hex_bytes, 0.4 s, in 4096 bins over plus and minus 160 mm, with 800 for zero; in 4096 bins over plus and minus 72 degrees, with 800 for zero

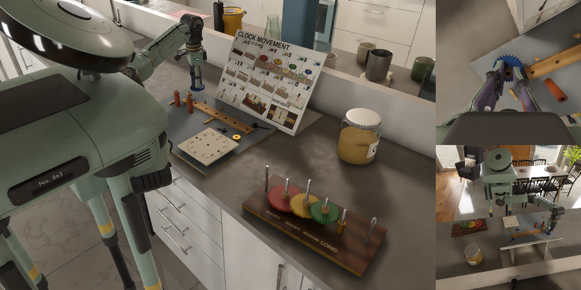R -118 642 1301, 0 100 0, 27 0 -96, 16. Base. Camera 719, -3 60 80, 100 5 0

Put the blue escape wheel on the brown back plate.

963C8D6368027F878FED4800800800
